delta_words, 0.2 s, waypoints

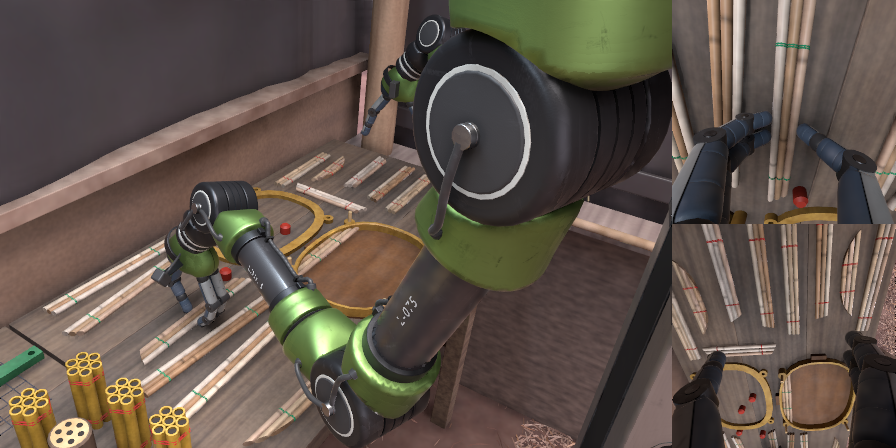R 157 511 1188, 0 100 0, 86 0 -52, 126, tips 0 -75 146, 12 74 147, -12 74 147. L -196 658 770, 0 100 -1, -85 0 52, 26, tips 0 23 145, 12 -21 146, -12 -21 146. Base. Camera 675, 3 53 85, 100 -5 0

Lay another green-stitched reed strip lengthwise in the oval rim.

R right 0 L right 1 up 8 close 15t500498499i500502499m500502500 B500500500
